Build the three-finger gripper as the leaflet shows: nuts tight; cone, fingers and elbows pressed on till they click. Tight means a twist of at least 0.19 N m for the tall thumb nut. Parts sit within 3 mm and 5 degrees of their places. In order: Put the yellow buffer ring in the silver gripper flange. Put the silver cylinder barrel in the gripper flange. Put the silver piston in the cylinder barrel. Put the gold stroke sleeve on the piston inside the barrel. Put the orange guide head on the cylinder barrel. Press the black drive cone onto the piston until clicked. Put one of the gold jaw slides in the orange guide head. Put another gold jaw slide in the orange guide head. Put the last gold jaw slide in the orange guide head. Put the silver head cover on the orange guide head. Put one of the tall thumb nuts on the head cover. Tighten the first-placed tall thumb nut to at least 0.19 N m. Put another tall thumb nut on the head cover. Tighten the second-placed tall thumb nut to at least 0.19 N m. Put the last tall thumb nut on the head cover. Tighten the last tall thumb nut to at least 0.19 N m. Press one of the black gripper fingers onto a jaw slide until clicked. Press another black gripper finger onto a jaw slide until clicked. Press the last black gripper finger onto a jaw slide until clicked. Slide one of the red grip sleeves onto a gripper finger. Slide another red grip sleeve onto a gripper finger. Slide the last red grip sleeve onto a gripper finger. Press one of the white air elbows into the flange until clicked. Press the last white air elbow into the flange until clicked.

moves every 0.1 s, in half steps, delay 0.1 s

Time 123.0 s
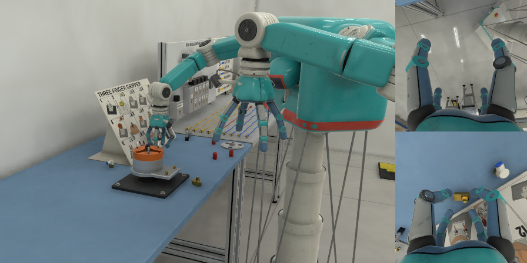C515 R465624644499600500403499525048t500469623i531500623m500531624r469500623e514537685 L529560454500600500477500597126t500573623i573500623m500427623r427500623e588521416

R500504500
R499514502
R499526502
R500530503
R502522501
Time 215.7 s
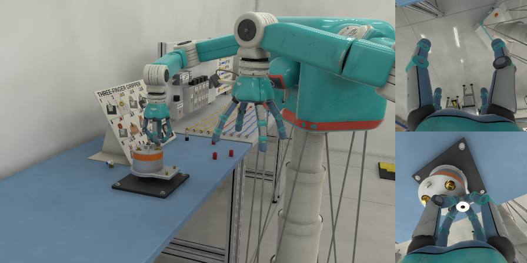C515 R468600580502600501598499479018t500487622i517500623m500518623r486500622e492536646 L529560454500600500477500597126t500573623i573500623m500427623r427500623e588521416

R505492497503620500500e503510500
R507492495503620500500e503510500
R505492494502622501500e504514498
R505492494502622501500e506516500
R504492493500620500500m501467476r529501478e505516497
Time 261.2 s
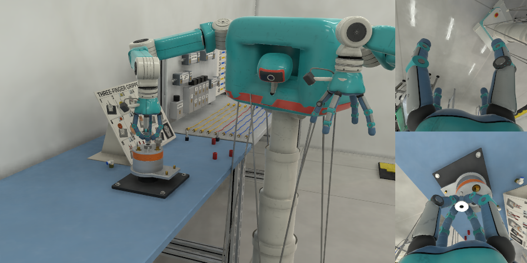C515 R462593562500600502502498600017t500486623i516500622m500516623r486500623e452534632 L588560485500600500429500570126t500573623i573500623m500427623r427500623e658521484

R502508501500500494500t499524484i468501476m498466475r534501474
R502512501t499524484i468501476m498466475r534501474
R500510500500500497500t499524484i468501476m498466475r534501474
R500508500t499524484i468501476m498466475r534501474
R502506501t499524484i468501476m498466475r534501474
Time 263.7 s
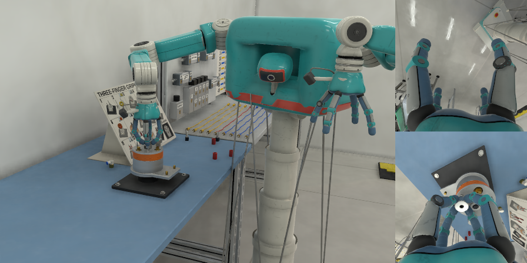C515 R462597562503600502502498600017t500486623i516500622m500516623r486500623e453537632 L588560486500600500429500570126t500573623i573500623m500427623r427500623e658521484

Rt499524484i468501476m497466475r534501473
R503494497t499524484i468501476m497466475r535501473
R503494500t499524484i468501476m497466475r535501473
Rt499524484i468501476m497466475r535501473
R502496501t499524484i468501476m497466475r535501473
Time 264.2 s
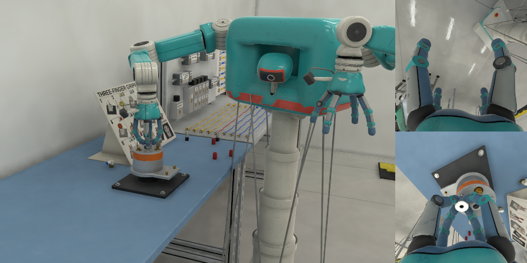C515 R463597562503600502502498600017t500486623i516500622m500516623r486500623e453537632 L588560485500600500429500570126t500573623i573500623m500427623r427500623e658521484

R500496503t499524484i468501476m497466475r535501473
Rt499524484i468501476m497466475r535501473
R500496500t499524484i468501476m497466475r535501473
Rt499524484i468501476m497466474r535501473
Rt499524484i468501476m497466474r535501473
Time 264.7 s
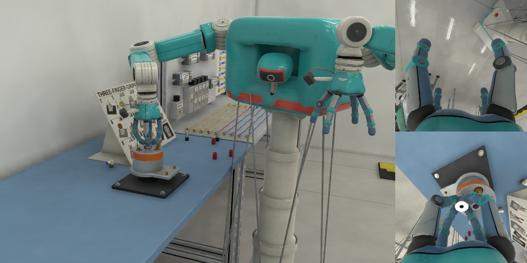C515 R463597562503600502502498600017t500486623i516500622m500516623r486500623e452537633 L588560485500600500429500570126t500573623i573500623m500427623r427500623e658521484

Rt499524484i468501476m497466474r535501473
Rt499524484i468501476m497466474r535501473
Rt499524484i468501476m497466474r535501473
R500498500t499524484i468501476m497466474r535501473
R500502500t499524484i468501476m497466474r535501473
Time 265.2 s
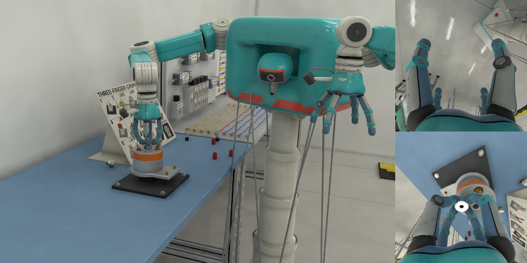C515 R463597562503600502502498600017t500486623i516500622m500516623r486500623e452537633 L588560485500600500429500570126t500573623i573500623m500427623r427500623e658521484

R500506500t499524484i468501476m497466474r535501473
R500508500t499524484i468501476m497466474r535501473
R500506500t499524485i468501476m497466475r535501473
Rt499524484i469501476m497466475r535501473
Rt499524484i469501476m497466474r535501473
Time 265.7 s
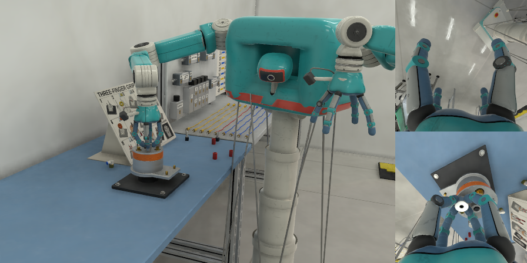C515 R463599562503600502502498600017t500486623i516500622m500516623r486500623e453538632 L588560485500600500429500570126t500573623i573500623m500427623r427500623e658521484

Rt499524484i469501476m497466474r535501473
Rt499524485i469501477m497466475r535501473
R498496499500526500500t499524485i469501477m497466475r535501473
R498496499502570501500t499524484i469501476m497466474r535501473
R500496500503602503500t499524484i469501476m497466475r535501473
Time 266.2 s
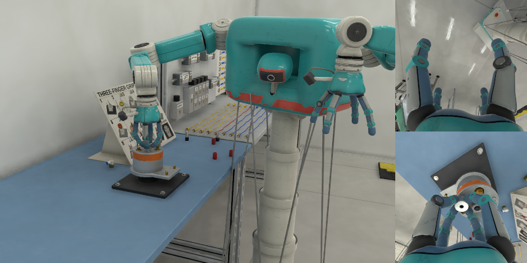C515 R463599562503600502515498599017t500486623i515500622m500516623r485500623e453538633 L588560485500600500429500570126t500573623i573500623m500427623r427500623e658521484

R498494499505614504500t499523485i469501477m497466475r535501473
R498494499504614501500t499523485i469501477m497465474r535501473
R500494500504614501500t499523485i469501477m497465474r535501473
R500494500503616503500t499523485i469501477m497465474r535501473
R500494500506614502500t499523485i469501477m497465474r535501473
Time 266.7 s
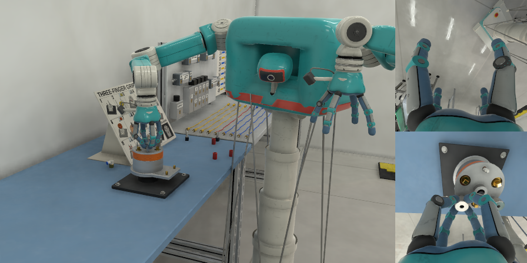C515 R463599563503600502593496538017t500486623i516500622m500516623r486500623e454542633 L588560485500600500429500570126t500573623i573500623m500427623r427500623e658521484

R500494500506614502500t499523485i469501477m497465474r535501473e504510498
R502494501504614501500t499523484i469501476m497465473r535501472
R503494500504614501500t499523484i469502476m497465473r535501472
R503494500504614501500t499523484i469502476m497465473r535501473
R503494500504614501500t499524485i468502477m497466474r535501473
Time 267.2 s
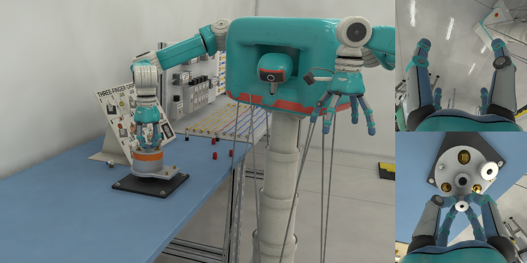C515 R463600563503600502579499438017t500486623i516500622m500516623r486500623e455546634 L587560485500600500429500570126t500573623i573500623m500427623r427500623e658521484

R504494498504614501500t499524485i469502477m497466474r534501474
R504494498504614501500t499524484i468502476m497466474r535501473
R503494497504614501500t499524484i468501476m497466474r534501473
R503494497504614501500t499524484i468501476m497466474r534501474
R503494497503614503500t499524484i469501476m497466474r534501474
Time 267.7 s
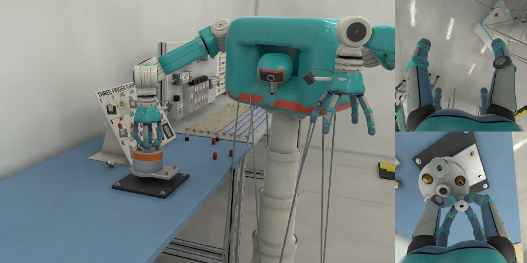C515 R463600563503600502485502401017t500485623i516500622m500515623r486500623e458552634 L588560486500600500429500570126t500573623i573500623m500427623r427500623e658521484

R503494497503614503500t499524484i469501476m497466474r534501474
R502494494504614501500t499524484i469501477m497466475r534501474e512516495
R502494494503614500500t499524484i469501477m497466475r534501474e502500494
R501494496502612501500t499524484i469501477m496466475r534501474
R500494494503612503500t499524484i469501477m496466475r534501474e500498497
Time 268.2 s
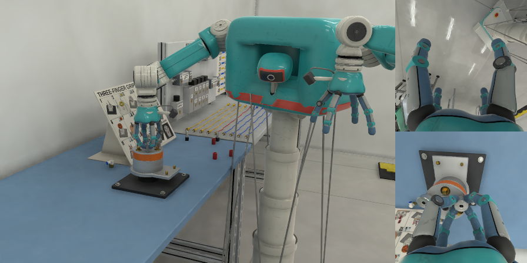C515 R463600563503600502407503464017t500485623i516500622m500515623r485500623e461556633 L588560486500600500429500570126t500573623i573500623m500427623r427500623e658521484

R500494494504614501500t499524484i469501477m496466475r534501474e500498494
R500494494503614503500t499524484i469501477m496466475r534501474e497494497
R500494494503614503500t499524484i470501477m496466475r535501473
R497494495503614503500t499524484i470501477m496467475r535501473e510512495
R497494495503614503500t499524484i470501477m496466475r535501473
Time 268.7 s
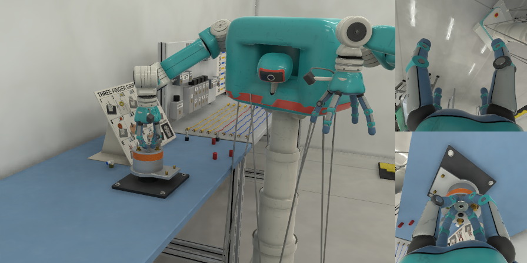C515 R463600563503600502429500571017t500486623i515500622m500516623r485500623e462558633 L588560486500600500429500570126t500573623i573500623m500427623r427500623e658521484

R497494495502588501500t499524484i470501478m496466475r535501473
R497494497500544500500t499524484i470501478m496466475r535501473
R497494497499512502500t499524484i470501478m496466474r535501473
Rt499524484i470501478m496466474r535501472
Rt499524484i470501478m496466474r535501473
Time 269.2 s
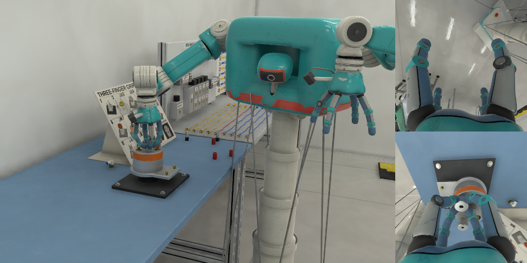C515 R463600563503600502463499593017t500486623i515500622m500516623r485500623e464561632 L588560486500600500429500570126t500573623i573500623m500427623r427500623e658521484

Rt499513493i483501491m498481490r520501489
R498494496500496500500t500501500i499500500m500499500r501500500
R497494497500492500500t500499500i501500500m500501500r499500500
R497496497499486502500t500497500i502500500m500502500r498500500
R498496499497458500500t500496499i503500499m500502499r498500499
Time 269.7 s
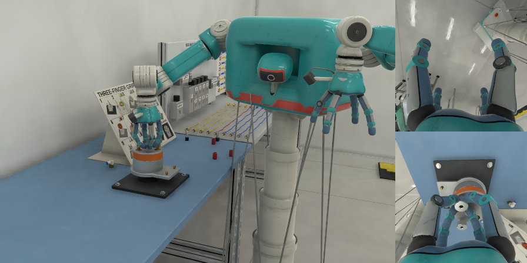C515 R463600562503600502459499591022t500484623i517500622m500519624r481500625e464560632 L588560485500600500429500570126t500573623i573500623m500427623r427500623e658521484

R500496500496418499500t500492499i508500500m500506499r493500498
R500496500496390499500t500491500i509500501m500509499r490500498
R502496501496382499500m500507499r490500498
R502496501496380499500m500504500r495500500
R503498503497380497500t500498500i502500500r500500501e482470503
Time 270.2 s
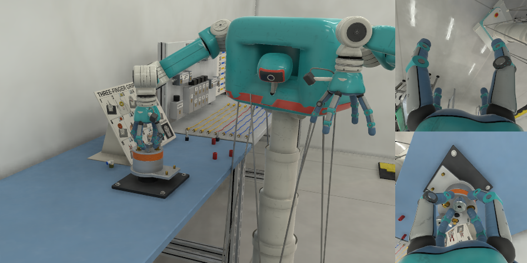C515 R463599562503600502405502531040t500474623i525500623m500527623r472500622e461556633 L588560485500600500429500570126t500573623i573500623m500427623r427500623e658521484

R502496501497382497500
R502496501495382496500i501500500r502500500
R502496501494382498500
R502496501496380499500
R502496501496380499500
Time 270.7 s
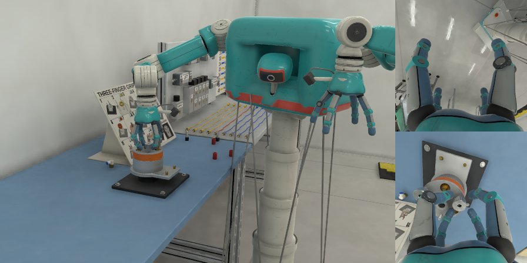C515 R463599562503600502437503422042t500473623i527500623m500528623r473500623e456548633 L588560485500600500429500570126t500573623i573500623m500427623r427500623e658521484

R502496501497382497500
R502496501494382498500
R500496503494382498500
R502496501496382499500
R502496501496382499500
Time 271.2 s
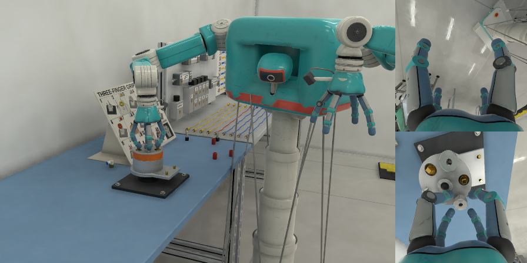C515 R463599562503600501540500408042t500473623i527500623m500528623r473500623e454543633 L588560485500600500429500570126t500573623i573500623m500427623r427500623e658521484

R502496501497380497500
R500496500496380499500
R502496501496382499500e494478498
R502496501496382499500
R502496501494382498500
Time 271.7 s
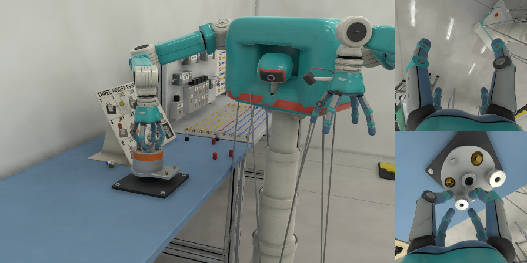C515 R463599562502600502600498494042t500473623i527500623m500528623r473500623e453538633 L588560485500600500429500570126t500573623i573500623m500427623r427500623e658521484

R502498501495380496500
R500496503497380497500
R502496501496382499500
R502496501494382498500
R500496503494382498500
